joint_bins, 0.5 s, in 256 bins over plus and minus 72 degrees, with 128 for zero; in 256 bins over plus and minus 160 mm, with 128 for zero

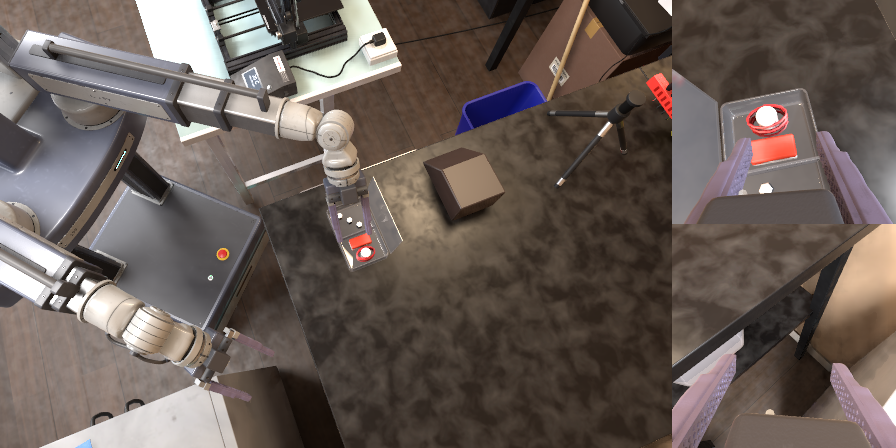R joints 4 2 7 0 -47 0, 619 -205 78, 68 -4 -74, -6 -100 0, 80. L joints 9 66 81 34 -72 -66, 683 137 66, 38 -49 -79, -78 -62 0, 54. Torso joints 644. Camera 757 -107 962, -13 26 -96, 92 40 -1

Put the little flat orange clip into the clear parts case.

128 128 128 128 128 128 255 129 89 89 137 131 124 254 128
